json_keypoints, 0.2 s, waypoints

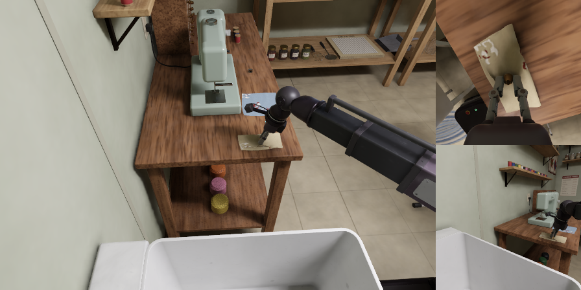R 545 -570 780, 29 -10 -95, -35 -94 0, 16. Camera 725 120 1466, -2 -70 -71, -100 5 -2
{"arm": {"points": [510.2, -557.4, 894.2, 551.2, -553.0, 780.1, 538.8, -586.6, 780.0]}}

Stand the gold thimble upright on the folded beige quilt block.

{"arm": {"points": [510.1, -557.5, 894.2, 554.2, -545.0, 780.1, 535.8, -594.7, 779.9]}}
